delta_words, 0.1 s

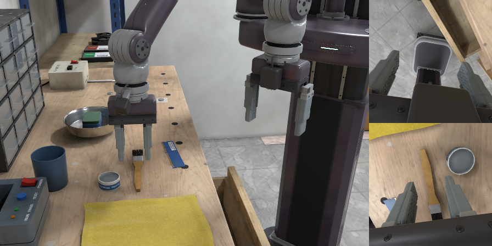R -105 400 726, 0 100 -9, -99 -1 -11, 44. L 176 309 694, 0 100 0, -79 0 62, 94. Camera 1343, 0 41 91, 100 0 0

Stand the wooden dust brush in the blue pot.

R right 2 down 10 L right 0 tipaway 0
